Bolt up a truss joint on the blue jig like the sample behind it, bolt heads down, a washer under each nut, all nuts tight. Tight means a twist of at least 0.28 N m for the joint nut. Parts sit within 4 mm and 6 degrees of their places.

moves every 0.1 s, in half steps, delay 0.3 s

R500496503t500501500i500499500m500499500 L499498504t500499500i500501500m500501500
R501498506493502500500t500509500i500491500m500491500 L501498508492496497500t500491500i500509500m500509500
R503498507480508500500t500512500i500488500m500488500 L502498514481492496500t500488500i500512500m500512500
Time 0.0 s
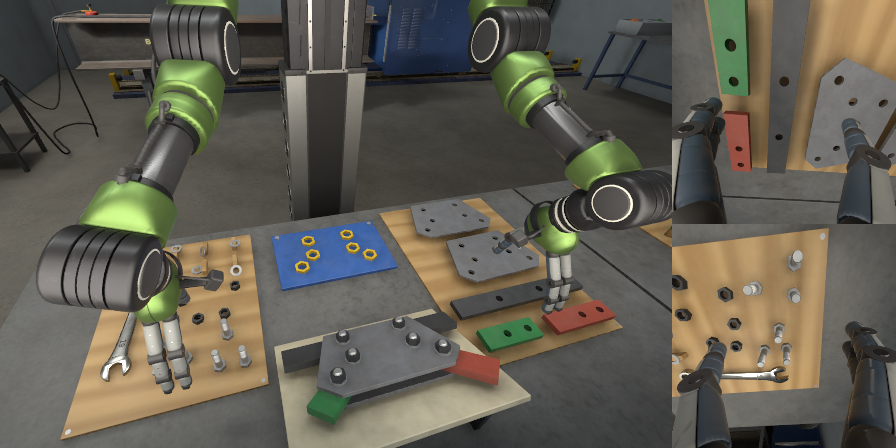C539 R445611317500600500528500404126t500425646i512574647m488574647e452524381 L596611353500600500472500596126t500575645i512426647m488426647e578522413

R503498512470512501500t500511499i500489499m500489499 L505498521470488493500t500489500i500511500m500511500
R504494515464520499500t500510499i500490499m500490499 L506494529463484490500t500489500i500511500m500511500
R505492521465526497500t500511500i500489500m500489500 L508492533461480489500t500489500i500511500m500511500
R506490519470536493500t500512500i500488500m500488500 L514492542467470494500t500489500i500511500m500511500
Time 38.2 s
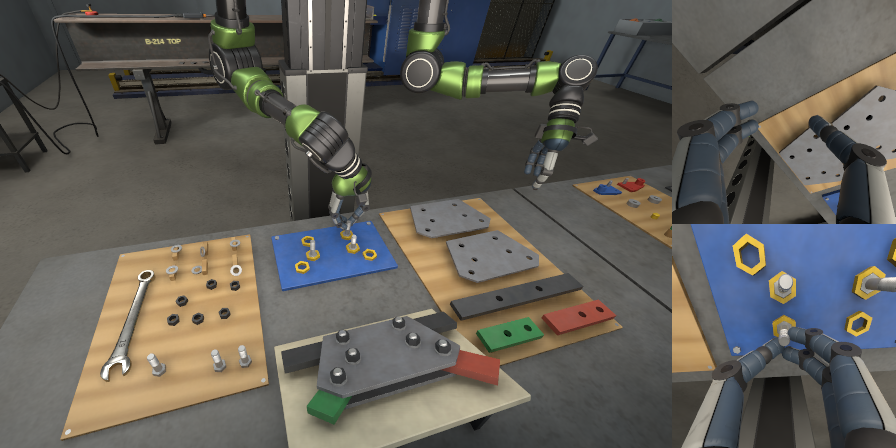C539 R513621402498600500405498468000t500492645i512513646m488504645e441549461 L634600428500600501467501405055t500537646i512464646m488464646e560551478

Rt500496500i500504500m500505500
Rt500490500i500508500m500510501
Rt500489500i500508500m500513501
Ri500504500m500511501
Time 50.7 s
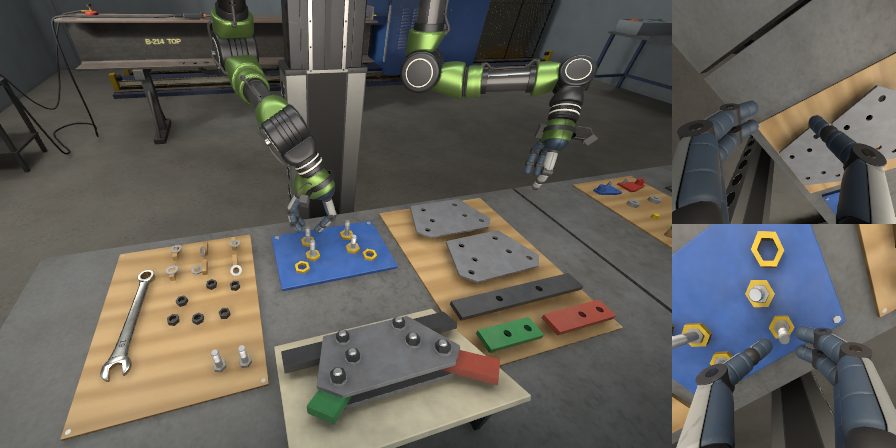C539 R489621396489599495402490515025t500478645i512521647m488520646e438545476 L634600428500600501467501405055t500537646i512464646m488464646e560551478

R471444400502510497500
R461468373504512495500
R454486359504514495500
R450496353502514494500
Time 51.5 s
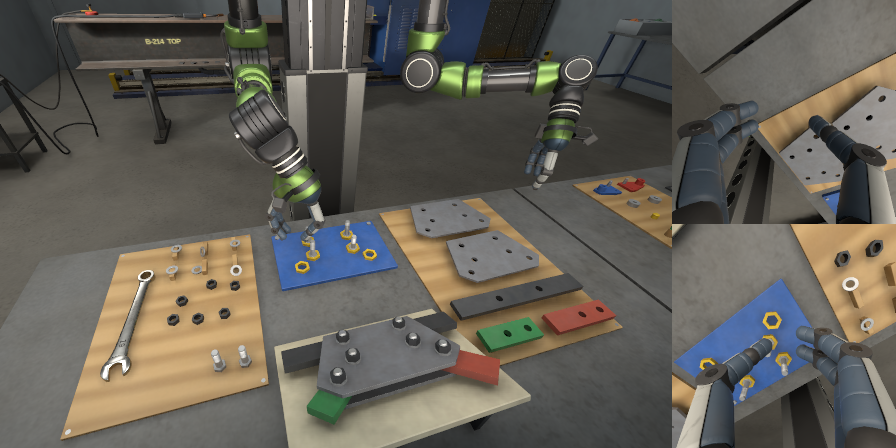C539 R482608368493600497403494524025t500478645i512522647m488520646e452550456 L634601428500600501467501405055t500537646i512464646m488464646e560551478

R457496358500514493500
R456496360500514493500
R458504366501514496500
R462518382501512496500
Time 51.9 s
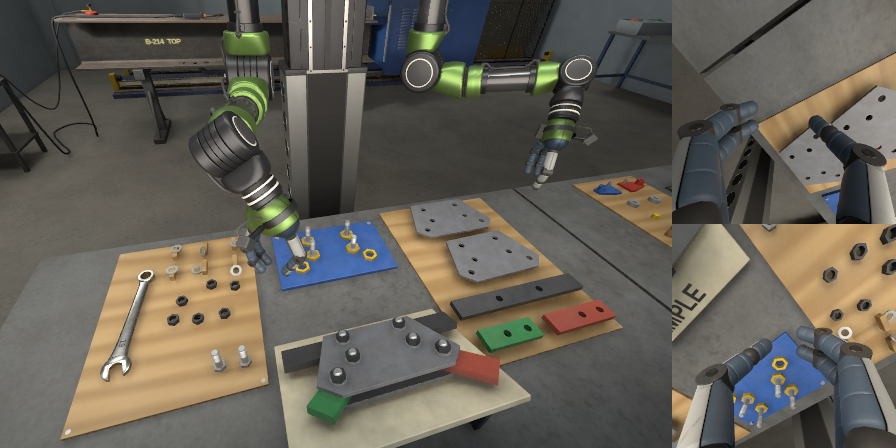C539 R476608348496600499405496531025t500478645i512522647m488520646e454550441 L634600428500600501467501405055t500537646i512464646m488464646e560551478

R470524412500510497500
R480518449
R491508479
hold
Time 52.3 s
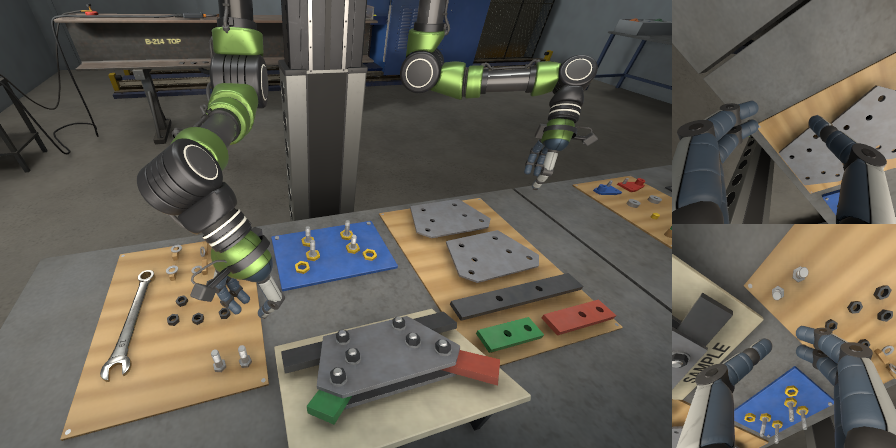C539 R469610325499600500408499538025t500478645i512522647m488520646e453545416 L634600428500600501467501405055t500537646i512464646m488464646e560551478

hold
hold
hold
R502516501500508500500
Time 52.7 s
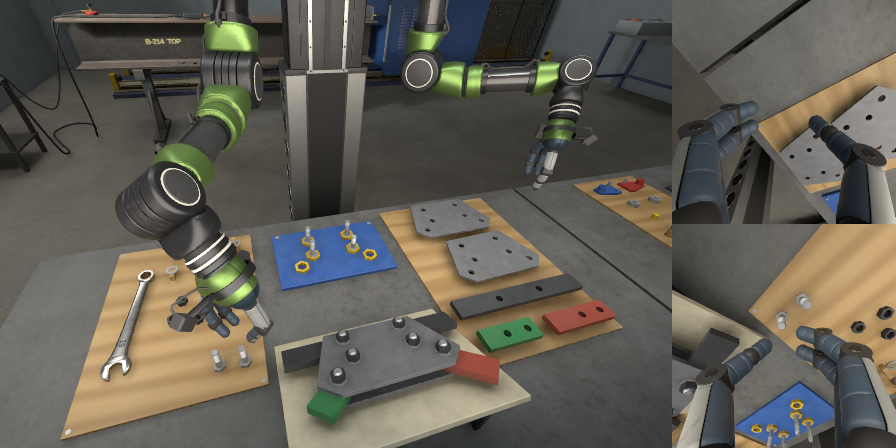C539 R467612320500600500408500540025t500478645i512522647m488520646e453544413 L634600428500600501467501405055t500537646i512464646m488464646e560551478

R504532501500514500500
R504544501500516500500
R502544501498512499500
R500540503
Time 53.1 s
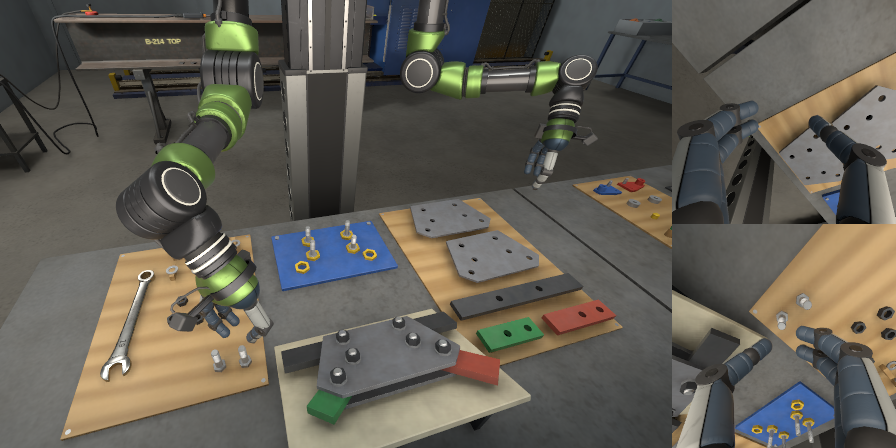C539 R467612320500600500409500541025t500478645i512522647m488520646e453544413 L634600428500600501467501405055t500537646i512464646m488464646e560551478

R500534503
R498522503
hold
hold
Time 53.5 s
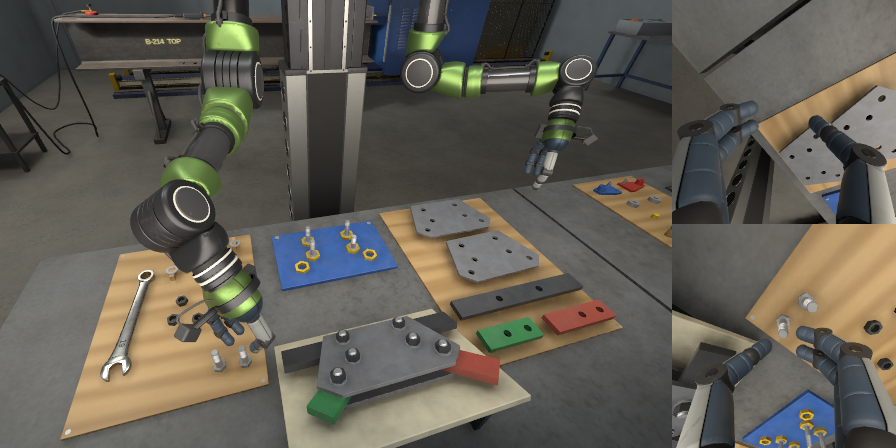C539 R468619320500600500412500547025t500478645i512522647m488520646e453544413 L634600428500600501467501405055t500537646i512464646m488464646e560551478

hold
R500500503
hold
Rt500503500i500495500m500496500
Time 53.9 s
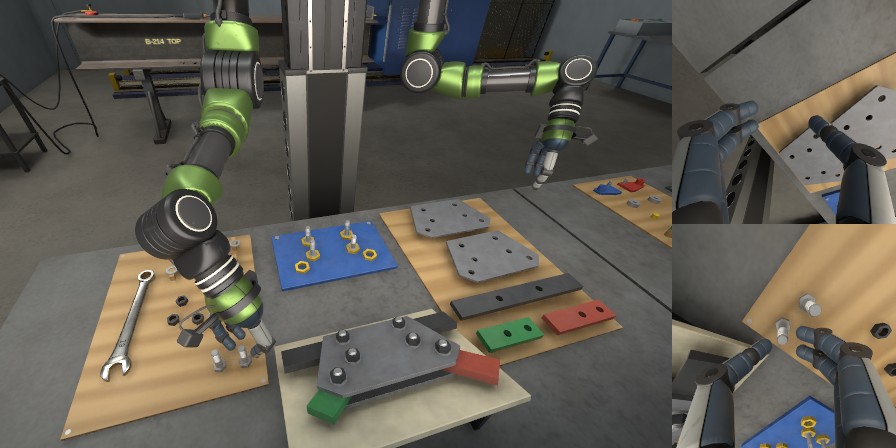C539 R468622320500600499412501548025t500478645i512522647m488520646e453544412 L634600428500600501467501405055t500537646i512464646m488464646e560551478

Rt500504500i500494500m500495500
hold
Rt500504500i500494499m500495500
R499498502t500504500i500494499m500495500
Rt500504500i500495500m500495500
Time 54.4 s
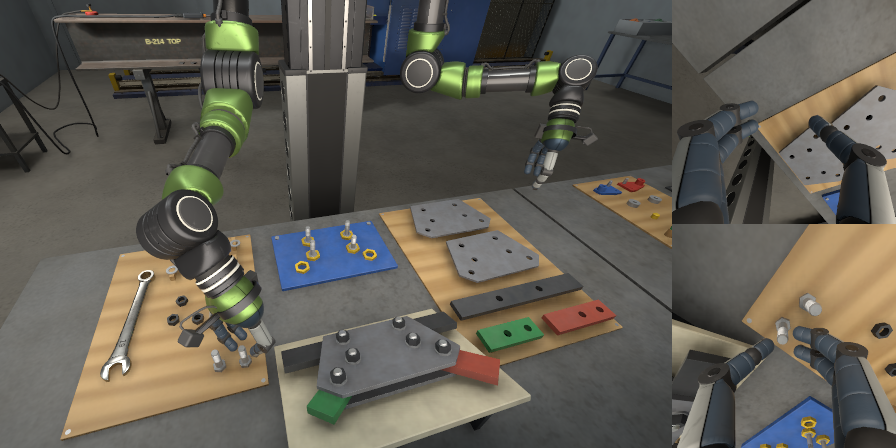C539 R468622320500600499412501548019t500481645i512517647m488517646e453544412 L634600428500600501467501405055t500537646i512464646m488464646e560551478

Rt500504500i500496500m500495500
Rt500504500i500496500m500495500
Rt500504500i500495500m500495500
Rt500499500i500501500m500495500
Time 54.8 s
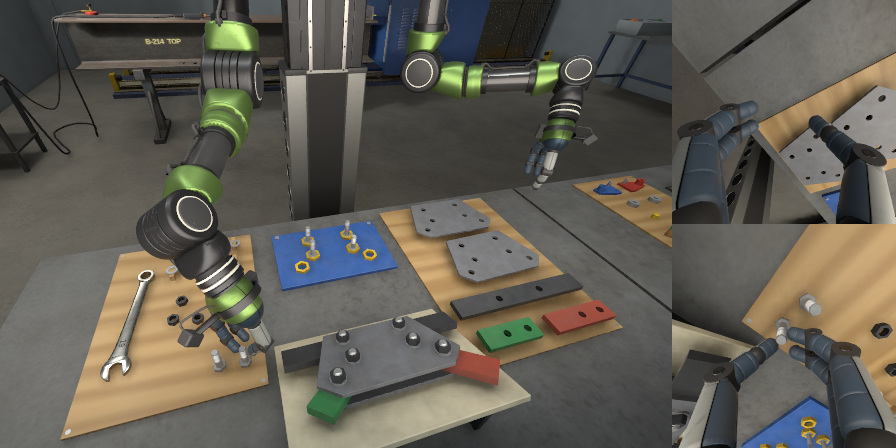C539 R468622320500600499412501548009t500486645i512511646m488512647e453544412 L634600428500600501467501405055t500537646i512464646m488464646e560551478

Rt500501499i500498499m500499499
Rt500504498i500496498m500498498
hold
hold
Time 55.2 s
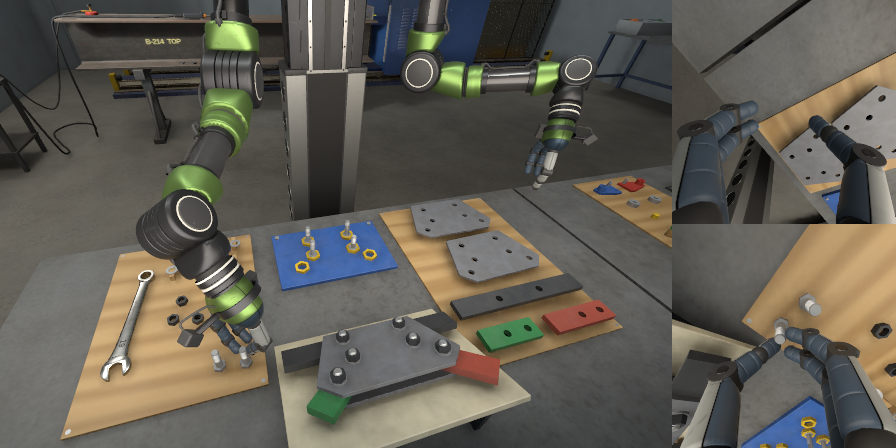C539 R468622320500600499412501548003t500487645i512510647m488506647e453544412 L634600428500600501467501405055t500537646i512464646m488464646e560551478

Rt500501500
Rt500499502i500499501m500500502
R499496502t500501502i500498501m500499502
R499486502t500502501
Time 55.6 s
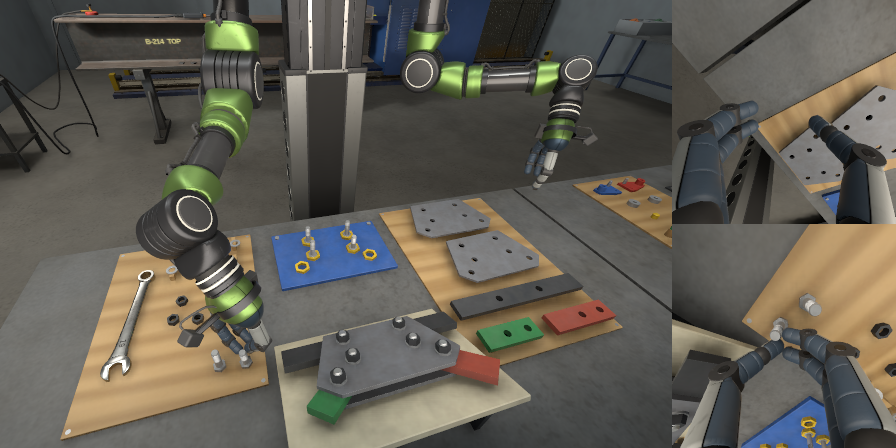C539 R468622320500600499412501548000t500491644i512506645m488505645e453544412 L634600428500600501467501405055t500537646i512464646m488464646e560551478

R499470502i500501500m500500501
R499442504t500503499i500497499m500497499
R502418511500502500500t500505498i500495499m500495498
R514418542500506503500i500495499
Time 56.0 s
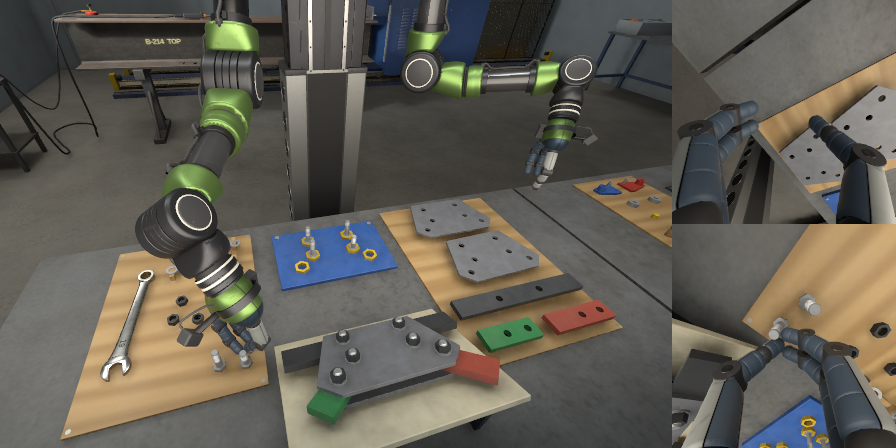C539 R468621320500600499412501548000t500492645i512505647m488504647e453544413 L634600428500600501467501405055t500537646i512464646m488464646e560551478

R529434580500512503500
R543460612501518506500
R549478631501520506500
R553490639501522506500
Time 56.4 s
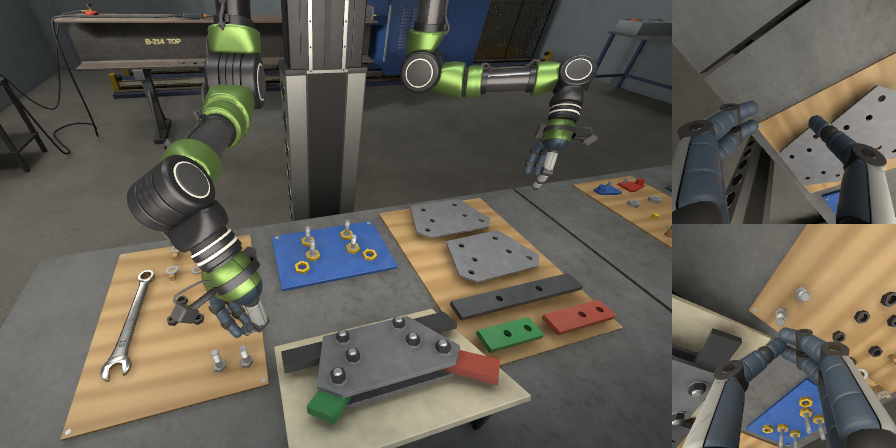C539 R469610323500600499413500549000t500494645i512503646m488503646e453546417 L634600428500600501467501405055t500537646i512464646m488464646e560551478

R552494641499522504500
R550496642499522504500
R549498641499522504500
R546510634501522506500
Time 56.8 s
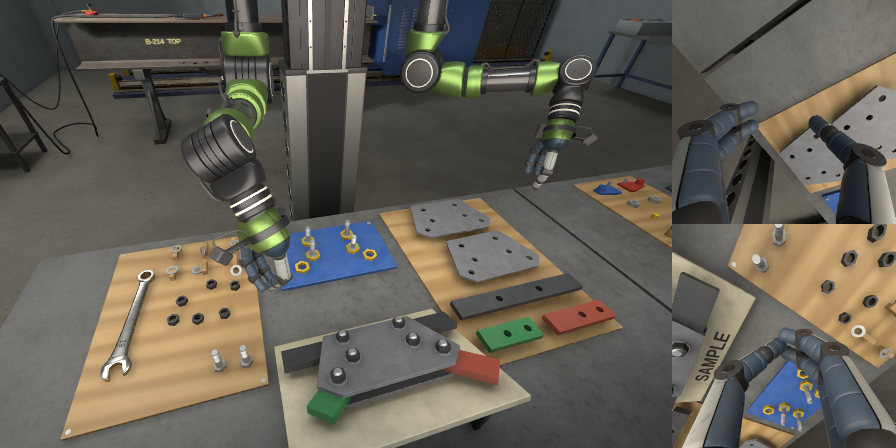C539 R478606345496600499420497560000t500494645i512503646m488503646e454551442 L634600428500600501467501405055t500537646i512464646m488464646e560551478

R542526619501520506500
R533548588
R520564554500508500500
R510554527
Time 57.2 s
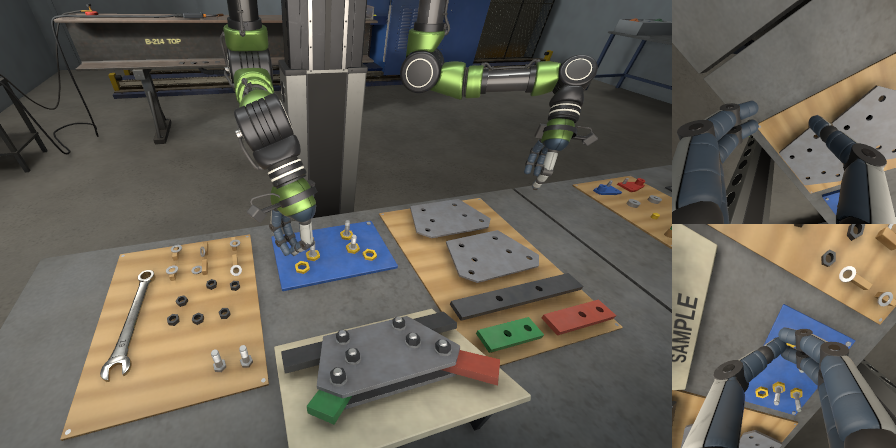C539 R485607367493600500428495569000t500494645i512503646m488503646e449550461 L634600428500600501467501405055t500537646i512464646m488464646e560551478

hold
R501512506500500500500
hold
hold
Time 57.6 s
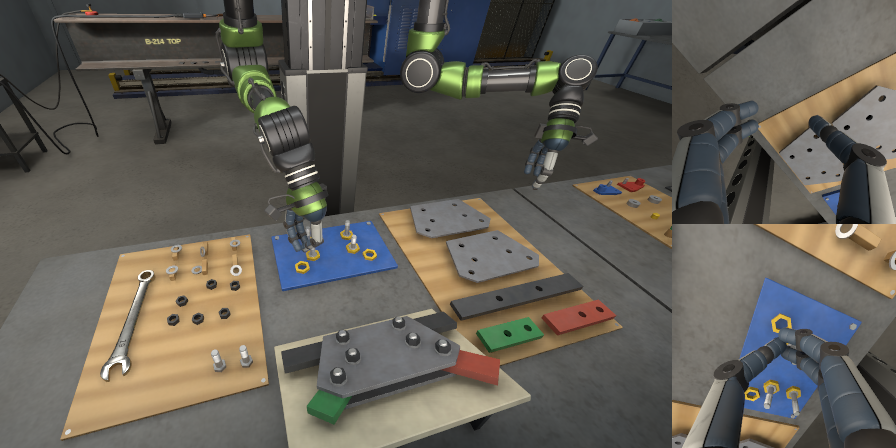C539 R488615373492600500430494571000t500494645i512503646m488503646e446549464 L634600428500600501467501405055t500537646i512464646m488464646e560551478

R499500502
hold
hold
hold
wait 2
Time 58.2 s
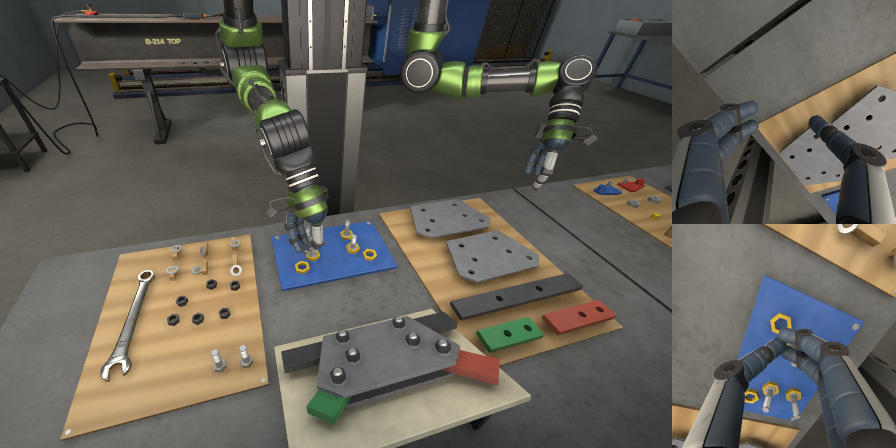C539 R488616373492600500430494571000t500494645i512503646m488503646e446549464 L634600428500600501467501405055t500537646i512464646m488464646e560551478

R497504500510500493500
R497510498521500485500
R495512494527498480500
R495514494528498478500
R496510495522498484500
R498508499
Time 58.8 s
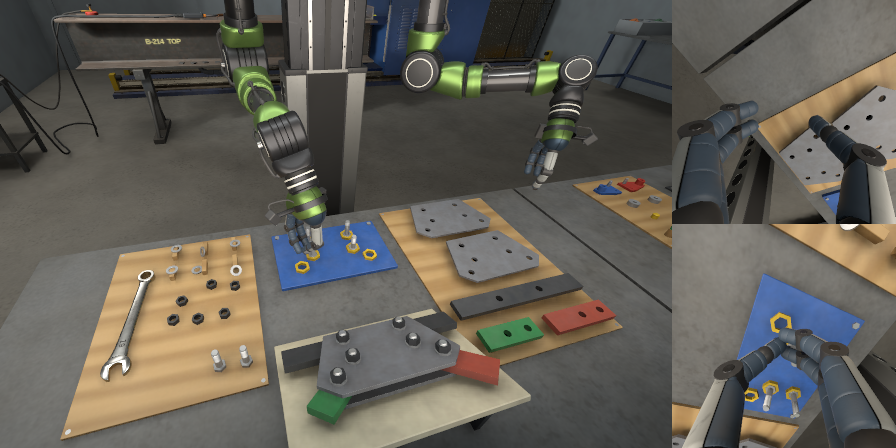C539 R488617373495600505430493571000t500494645i512503646m488503646e447549463 L634600428500600501467501405055t500537646i512464646m488464646e560551478

R499506502505496496500
R499506502
R500506503500502500500
R503504502500506500500
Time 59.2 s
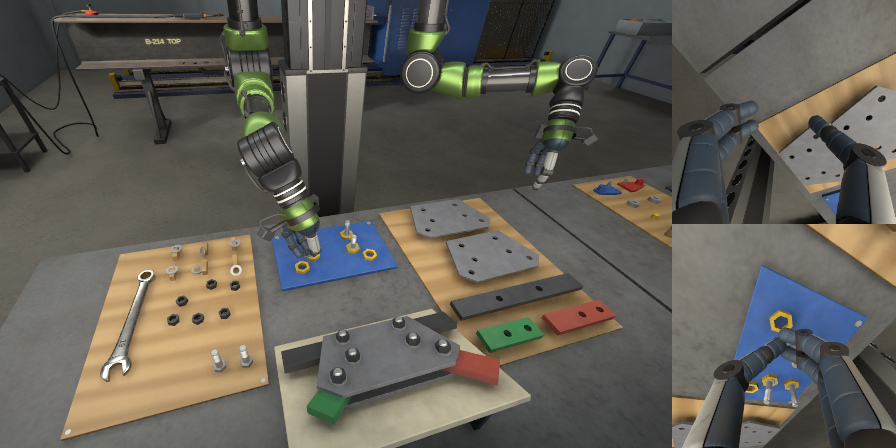C539 R488619372504598518428491569000t500494645i512503646m488503646e451550458 L634601428500600501467501405055t500537646i512464646m488464646e560551478

R502504504500502500500
R499504504500496500500
R498504503500496500500
R499504502500500500500
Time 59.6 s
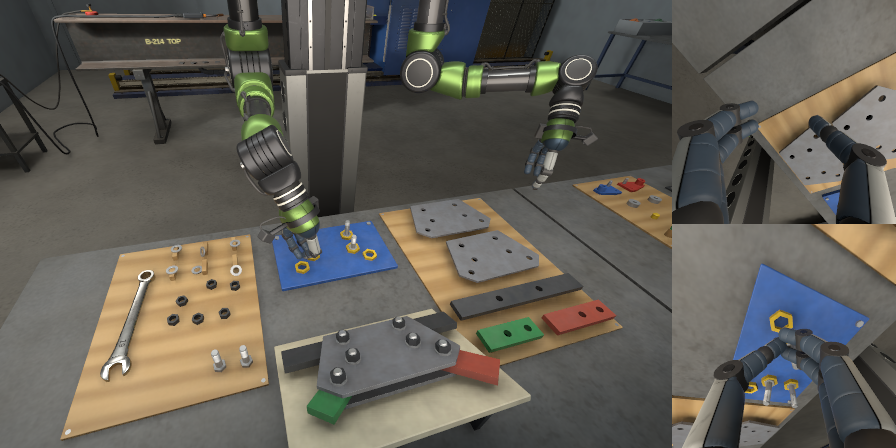C539 R488620373505598518429491569000t500494645i512503646m488503646e451550457 L634600428500600501467501405055t500537646i512464646m488464646e560551478

R499504502
R499504502
hold
hold
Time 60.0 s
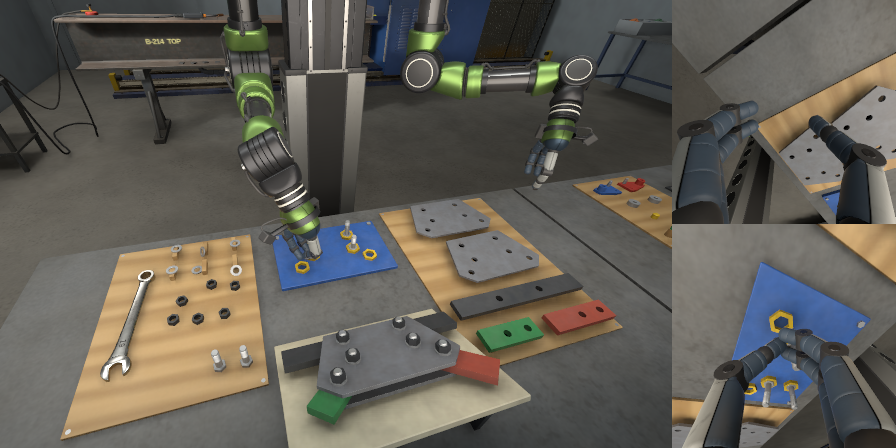C539 R488621373504598518428490569000t500494645i512503646m488503646e451550457 L634600428500600501467501405055t500537646i512464646m488464646e560551478

hold
hold
hold
hold
hold
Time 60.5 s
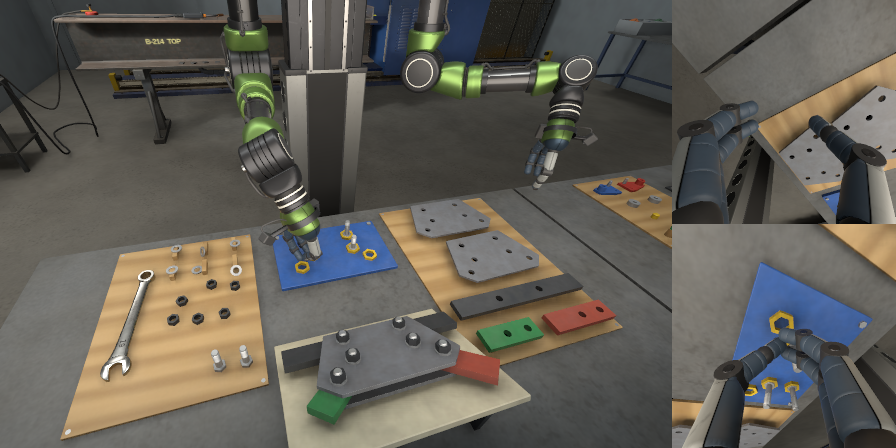C539 R488621373504598518428490569000t500494645i512503646m488503646e451550457 L634600428500600501467501405055t500537646i512464646m488464646e560551478

hold
hold
Rt500501499i500500499m500500499
Rt500494500i500508500m500508500
Rt500486500i500516500m500516500
Rt500485501i500516501m500517501
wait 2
Rm500502500
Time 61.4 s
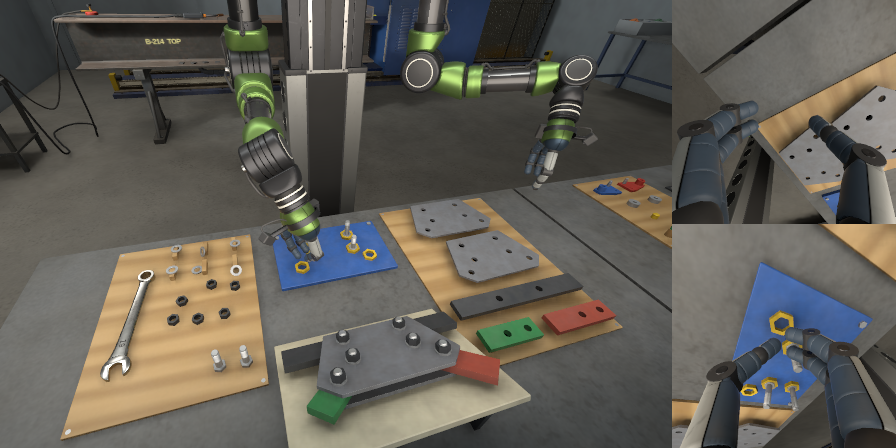C539 R488621373504598518428490569010t500485645i512513646m488513646e451550457 L634600428500600501467501405055t500537646i512464646m488464646e560551478

Ri500501500
R497478500
R494446501
R486424485497492500500
R474422461494482501500
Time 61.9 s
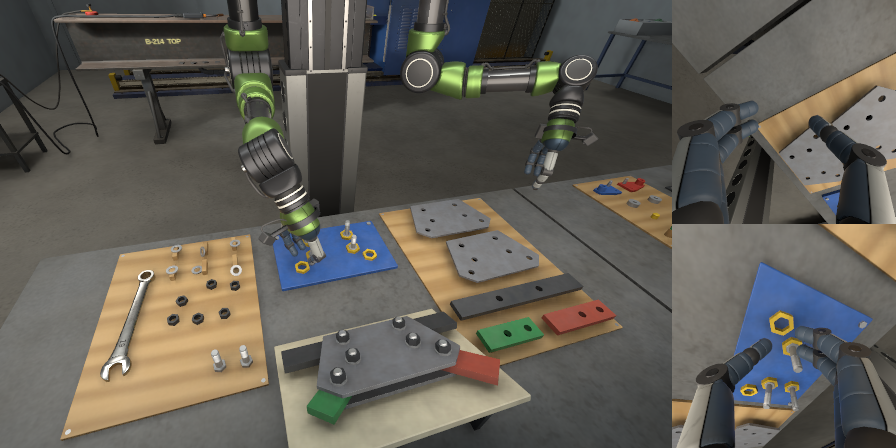C539 R488621373504598518428490569026t500478646i512521647m488521647e451550457 L634600428500600501467501405055t500537646i512464646m488464646e560551478

R459438434494472501500
R448460411492464501500
R441480401492458501500
R439492397490456500500
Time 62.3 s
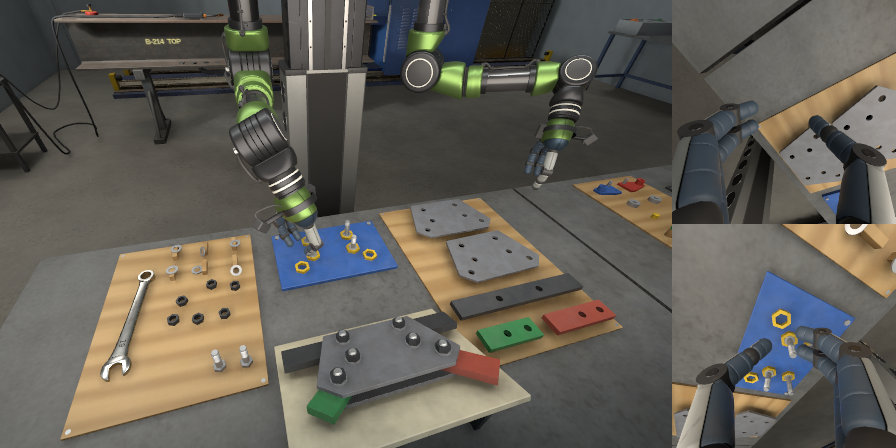C539 R486611370503599516425492565026t500478646i512521647m488521647e451550457 L634600428500600501467501405055t500537646i512464646m488464646e560551478

R439498397488454499500
R437498396488454499500
R437498396488454499500
R437498396490454497500
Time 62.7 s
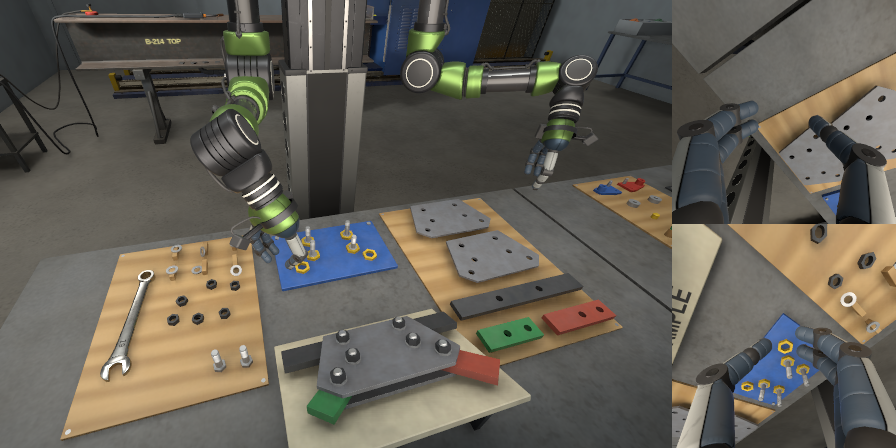C539 R477608354500599512412494548026t500478646i512521647m488521647e454551443 L634601428500600501467501405055t500537646i512464646m488464646e560551478

R438498394490454497500
R437498393488456496500
R441506401491458496500
R447520413491464496500
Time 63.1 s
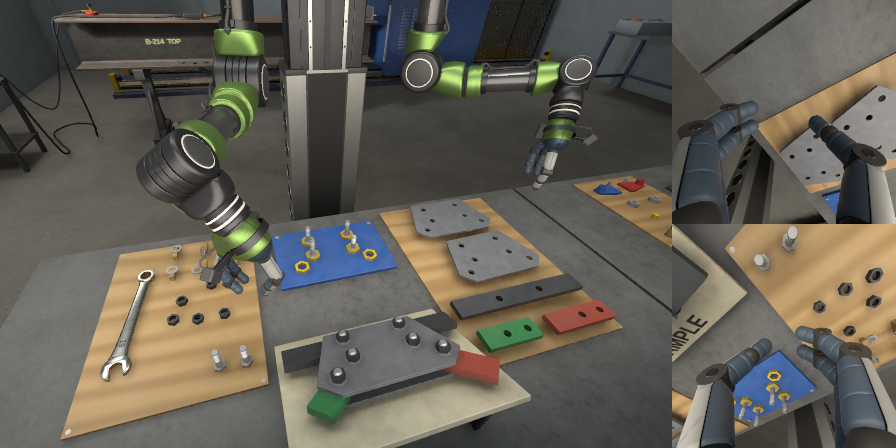C539 R466608335498600506402497521026t500478646i512521647m488521647e453547422 L634600428500600501467501405055t500537646i512464646m488464646e560551478

R463524439494474498500
R478516465496484499500
hold
hold
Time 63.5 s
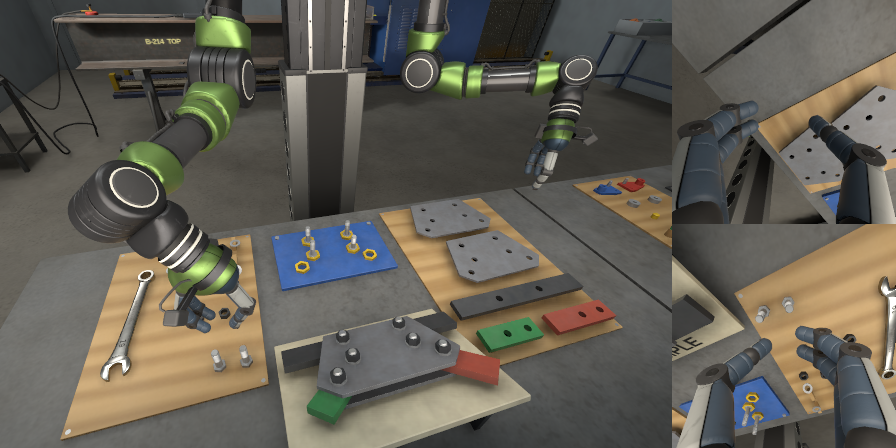C539 R458610321500600501400500502026t500478646i512521647m488521647e450542408 L634600428500600501467501405055t500537646i512464646m488464646e560551478

R499498502
hold
R499500502
R500512500
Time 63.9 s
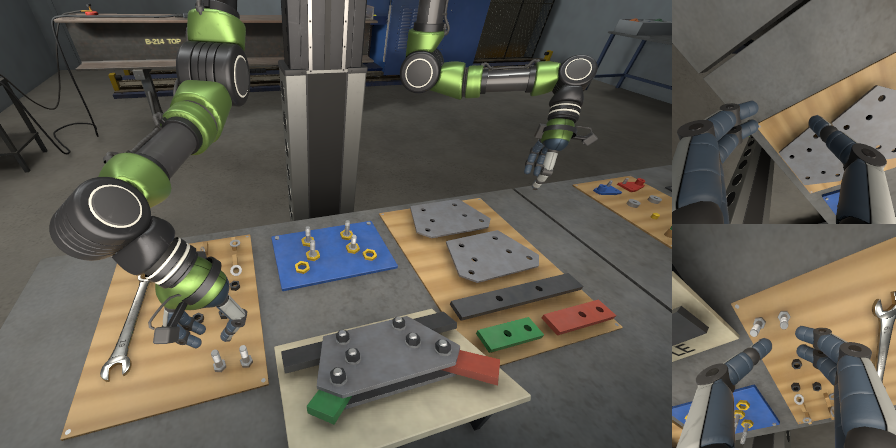C539 R457611318500600500400500497026t500478646i512521647m488521647e448539402 L634600428500600501467501405055t500537646i512464646m488464646e560551478

R500528497
R500542497
R500546497
R501544498
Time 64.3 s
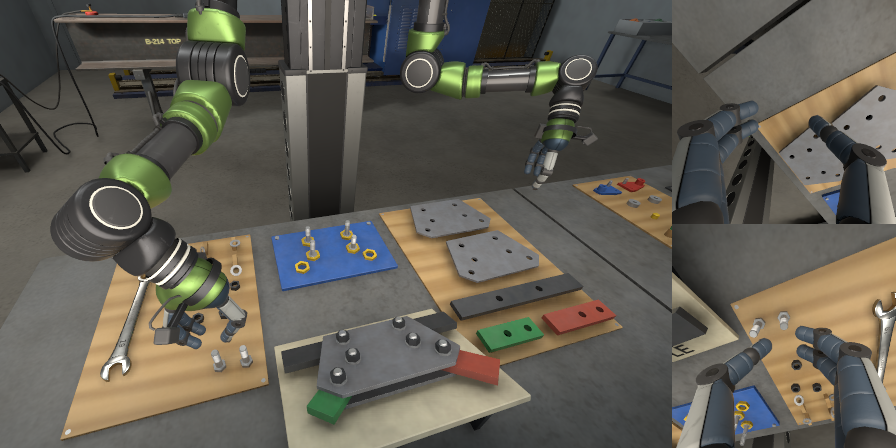C539 R457613318500600500400500497026t500478646i512521647m488521647e448539401 L634600428500600501467501405055t500537646i512464646m488464646e560551478

R501540498
R502530501
hold
hold
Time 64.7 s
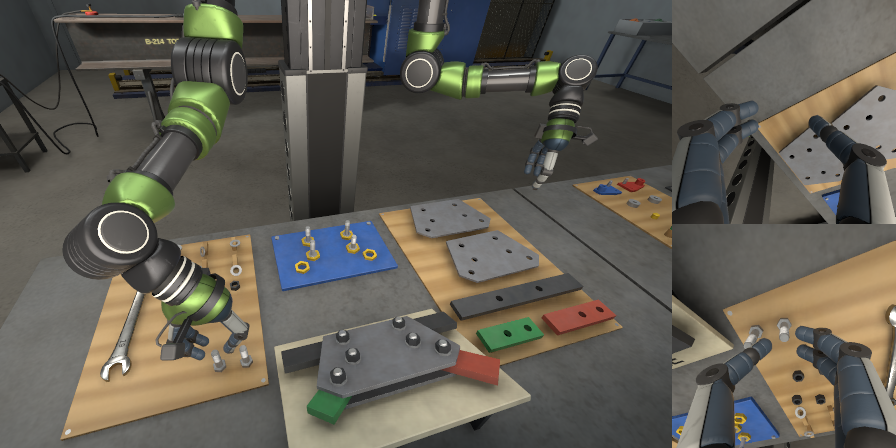C539 R457619317500600500400500497026t500478646i512521647m488521647e448537399 L634600428500600501467501405055t500537646i512464646m488464646e560551478

hold
hold
Rt500505500i500494500m500494500
hold
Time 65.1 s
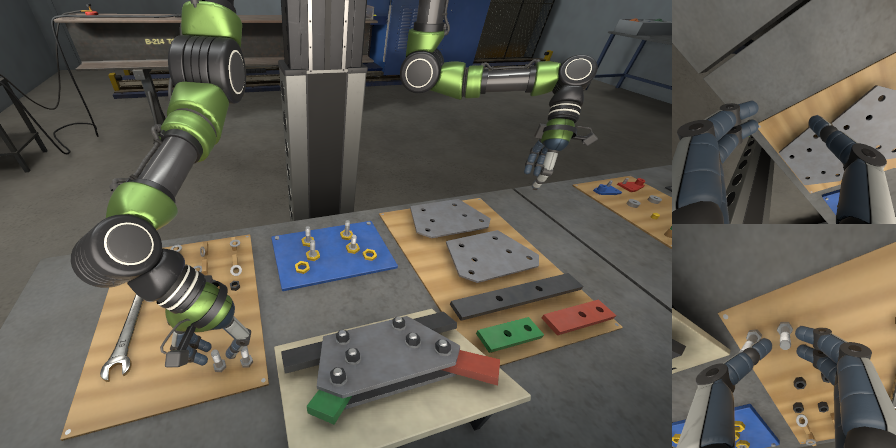C539 R457623317500600500400500497026t500478646i512521647m488521647e448536397 L634600428500600501467501405055t500537646i512464646m488464646e560551478

Rt500505500i500494500m500494500
Rt500505500i500494500m500494500
Rt500505500i500494500m500494500
Rt500505500i500494500m500494500
